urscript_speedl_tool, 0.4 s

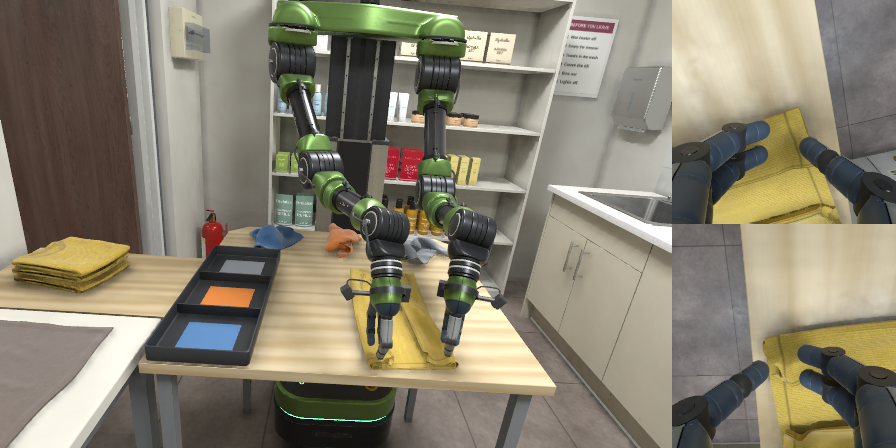R 122 487 660, 0 100 0, -8 0 100, 24, tips 0 -21 146, 12 20 147, -12 20 147. L 269 486 680, 0 100 0, -34 0 -94, 25, tips 0 21 145, 12 -20 147, -12 -20 146. Base. Camera 534, 3 34 94, 100 -8 0

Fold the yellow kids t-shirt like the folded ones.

speedl(in_tool([0.003, -0.006, 0.011, -0.05, 0.01, 0.00]), a=5) # right
rq_move(207) # right
set_thumb([0.000, 0.000, 0.000]) # right
set_index([0.000, 0.000, 0.000]) # right
set_middle([0.000, 0.000, 0.000]) # right
speedl(in_tool([0.000, 0.004, 0.014, 0.04, -0.03, 0.00]), a=5) # left
rq_move(206) # left
set_thumb([0.000, 0.000, 0.000]) # left
set_index([0.000, 0.000, 0.000]) # left
set_middle([0.000, 0.000, 0.000]) # left
set_base([0.000, 0.000, 0.000])
